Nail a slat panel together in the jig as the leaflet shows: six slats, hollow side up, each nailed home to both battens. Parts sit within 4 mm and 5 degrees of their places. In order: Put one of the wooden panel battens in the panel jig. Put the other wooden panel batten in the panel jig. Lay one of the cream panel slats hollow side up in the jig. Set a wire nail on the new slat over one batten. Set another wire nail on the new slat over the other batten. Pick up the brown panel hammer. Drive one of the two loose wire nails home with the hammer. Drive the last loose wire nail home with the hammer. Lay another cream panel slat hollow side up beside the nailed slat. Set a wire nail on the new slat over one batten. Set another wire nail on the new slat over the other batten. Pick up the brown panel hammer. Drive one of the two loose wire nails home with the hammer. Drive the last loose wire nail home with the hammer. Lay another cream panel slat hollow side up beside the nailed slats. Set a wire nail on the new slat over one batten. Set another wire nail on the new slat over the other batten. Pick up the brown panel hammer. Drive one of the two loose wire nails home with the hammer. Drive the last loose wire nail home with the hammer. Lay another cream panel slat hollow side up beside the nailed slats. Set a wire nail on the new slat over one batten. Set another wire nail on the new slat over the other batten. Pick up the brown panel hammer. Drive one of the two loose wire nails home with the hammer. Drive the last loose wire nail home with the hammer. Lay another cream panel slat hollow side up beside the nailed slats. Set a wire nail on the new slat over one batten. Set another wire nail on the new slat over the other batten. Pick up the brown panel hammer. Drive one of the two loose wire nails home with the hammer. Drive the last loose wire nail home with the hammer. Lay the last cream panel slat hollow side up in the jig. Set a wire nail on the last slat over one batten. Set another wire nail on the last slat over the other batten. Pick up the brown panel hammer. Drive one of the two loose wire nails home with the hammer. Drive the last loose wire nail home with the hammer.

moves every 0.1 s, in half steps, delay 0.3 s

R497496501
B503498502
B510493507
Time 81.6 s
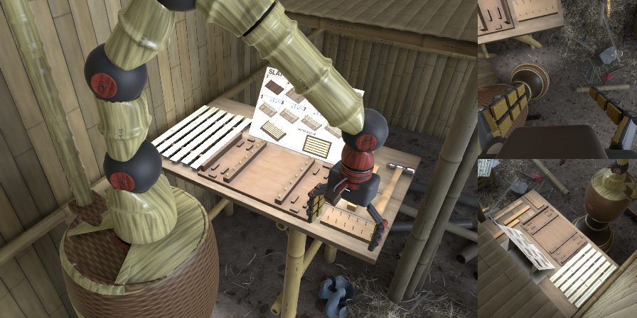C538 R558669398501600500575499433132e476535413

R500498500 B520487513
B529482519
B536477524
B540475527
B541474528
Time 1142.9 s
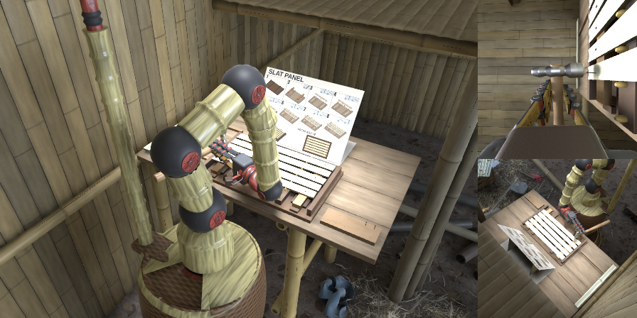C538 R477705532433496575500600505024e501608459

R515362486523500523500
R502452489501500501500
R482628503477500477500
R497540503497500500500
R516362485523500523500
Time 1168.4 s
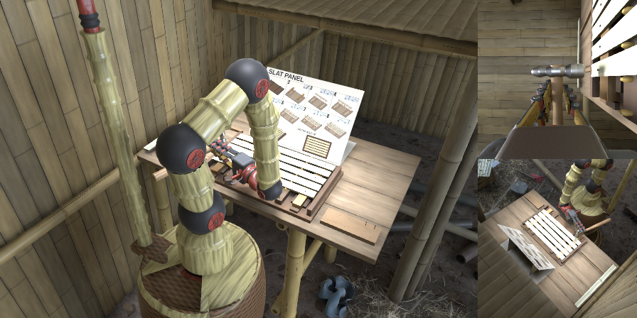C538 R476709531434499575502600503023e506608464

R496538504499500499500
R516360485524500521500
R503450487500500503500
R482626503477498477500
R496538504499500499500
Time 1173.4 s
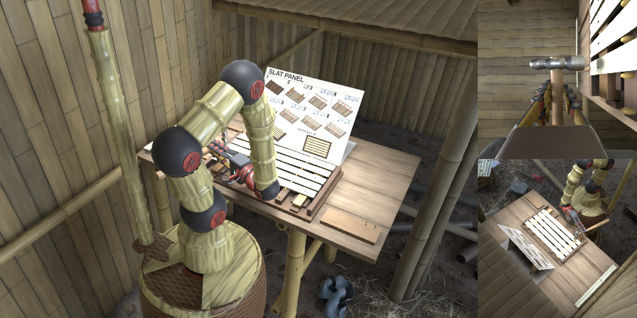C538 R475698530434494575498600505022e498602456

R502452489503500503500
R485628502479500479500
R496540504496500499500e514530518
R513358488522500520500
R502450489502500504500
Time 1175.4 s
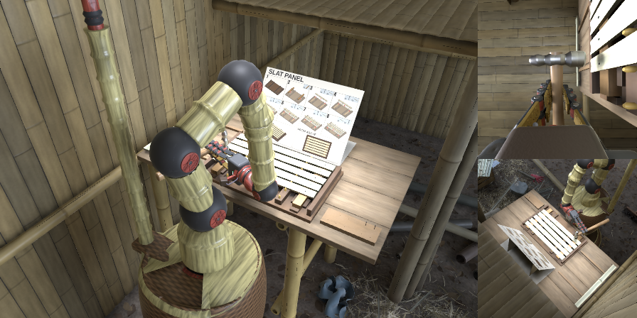C538 R474697529434493575497600506022e497602455

hold
hold
hold
hold
hold
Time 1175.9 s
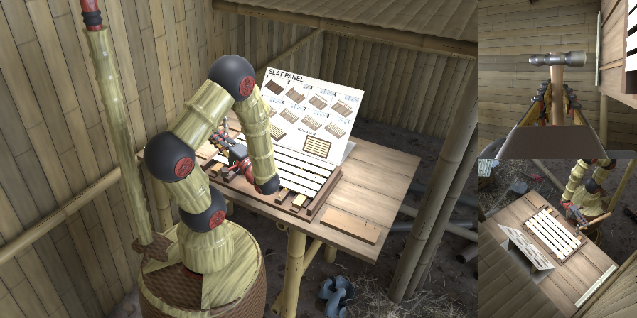C538 R474687527434485573492599513022e495599453

R522494496
R546494493497500497500
R576494492494500495500
R596492491491500492500
R607492490491500492500
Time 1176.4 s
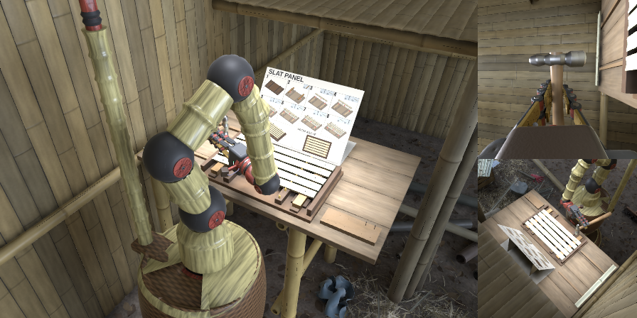C538 R475687527434485573492599513022e495599452

R611492489491500492500
R613494490491500492500
R613494490490502491500
R610494490490502491500
R608494489490502491500
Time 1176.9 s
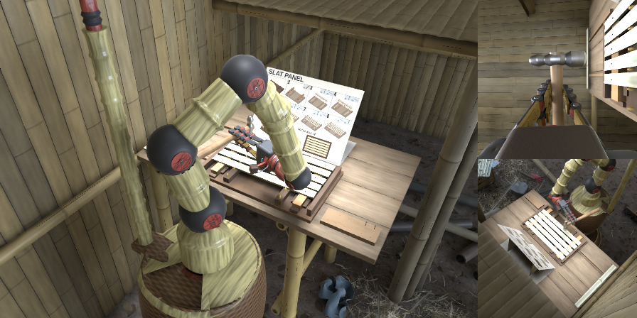C538 R500686524433495574497600505022e503598449

R610498487488500489500
R611500486488500487500
R611502483483500483500
R609504482479500479500
R609506482477500477500
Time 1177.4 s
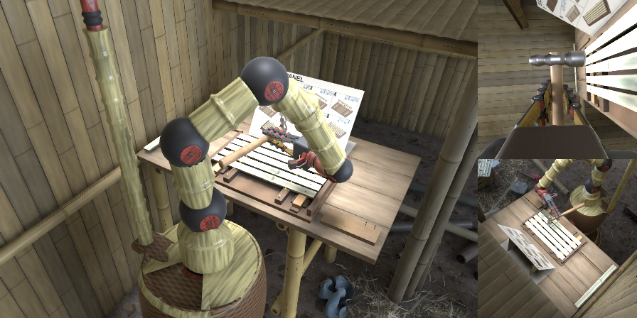C538 R529686522433508574505600494022e514599448

R607508482479500476500
R608510481479500476500
R608508481479500476500
R609508479479500476500
R609508479477500475500
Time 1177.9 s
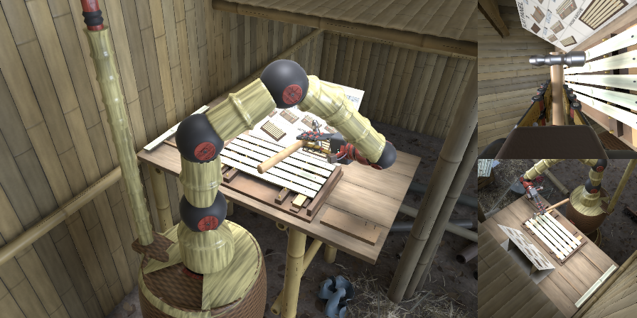C538 R558689517435533569522595476022e525600447

R609508479476500476500
R608510481476500476500
R609512482479498476500
R608514486479498476500
R602518494478498473500
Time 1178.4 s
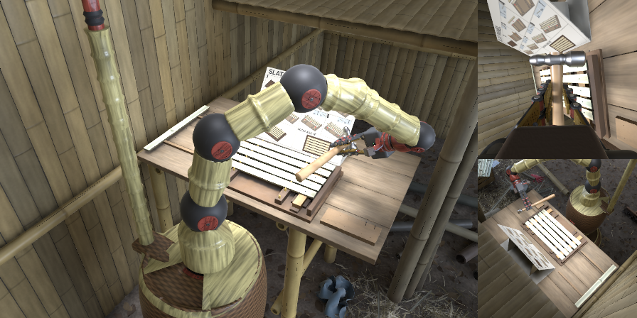C538 R587692512443558558540581458022e536604449

R591522503477496472500
R577524509477494469500
R565524514478492467500
R558526519478490467500
R557528521478488470500
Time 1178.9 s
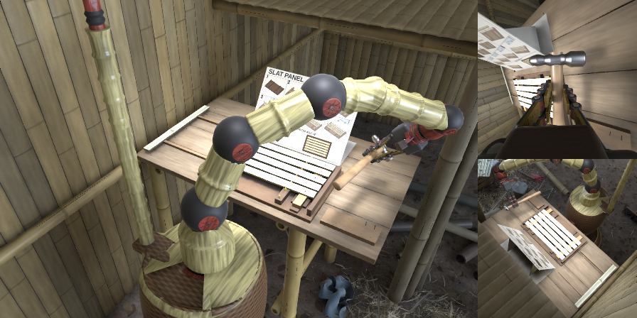C538 R615698509456579542557561444022e548612453

R557534523478488470500
R557536526478488467500
R553532528478488467500
R551532527480488469500
R547542523481490473500
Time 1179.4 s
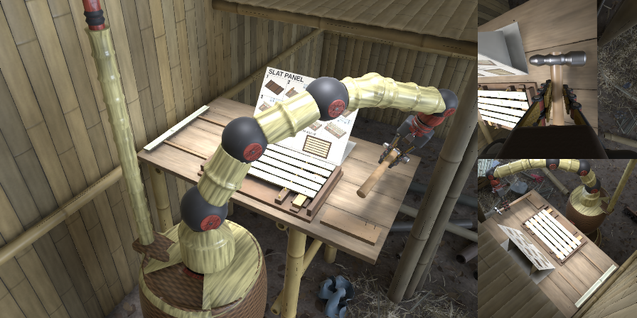C538 R631708514475595520574532441022e552618463

R539552519486492477500
R523558513492496485500
R507554507
R499542499
R497524497
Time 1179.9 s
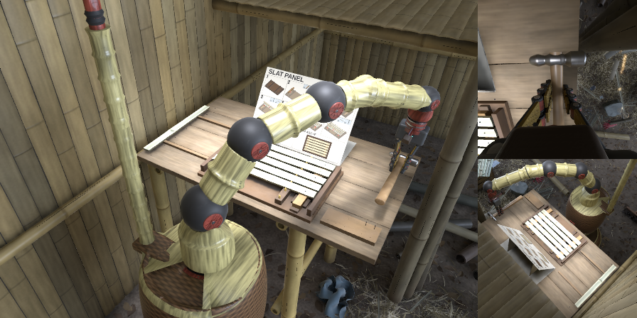C538 R643719520495600502583505445022e554626473

R499506499
hold
hold
R499498501500500500520
hold
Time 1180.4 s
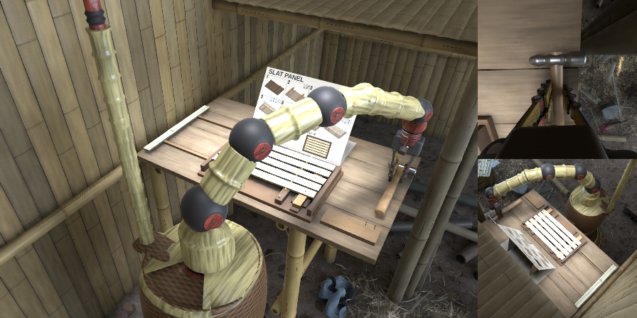C538 R645731521500600500584500446022e555630475

Re502518504
hold
hold
R497500497
hold
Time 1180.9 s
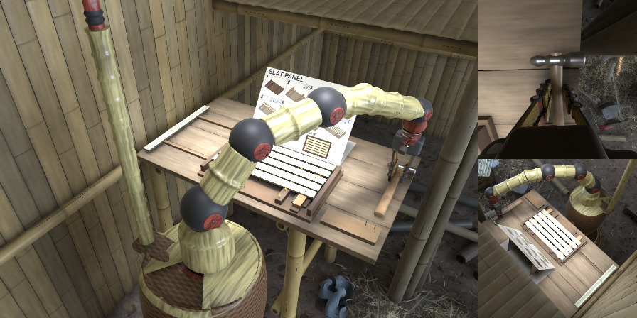C538 R645731521500600500584500446028e555631475

hold
hold
hold
R496478499
R494454498500500500492
R481424497500500500495
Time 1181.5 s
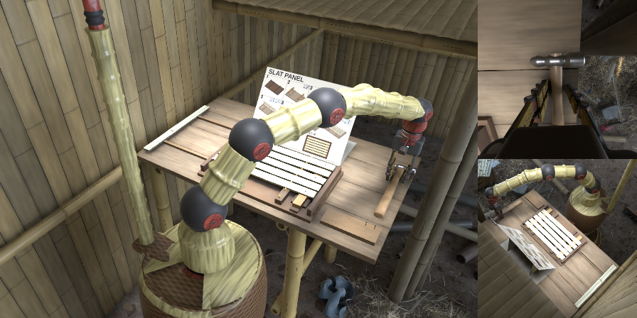C538 R645731521500600500584500446042e555631475

R461414493
R430428492499500499505
R403456486
R387474486
R387476486
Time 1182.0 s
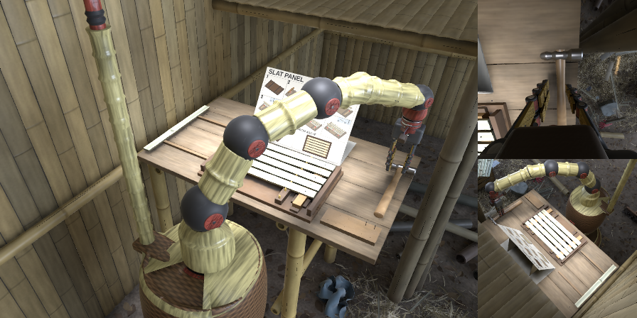C538 R640716520500600500584500446035e551623473

R387480489
R386482493
R387484499500502503500
R387484507
R386488514
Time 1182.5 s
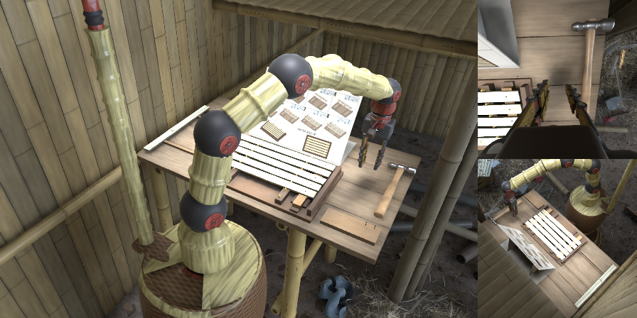C538 R612711517501600500584499446037e529604466

R386490520
R390494525
R390496531
R392498538
R395500541
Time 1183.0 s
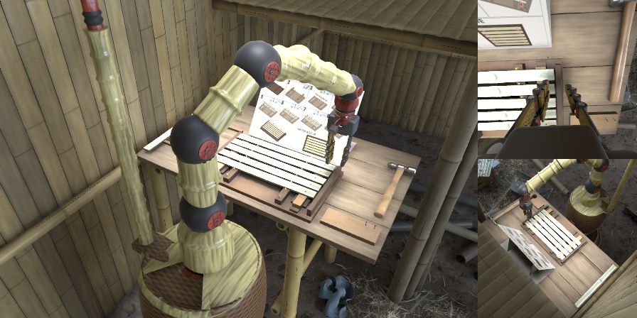C538 R585708519501600500584499445037e509594461

R395500541
R396500542
R395500543
R395502543500500503500
R395502543
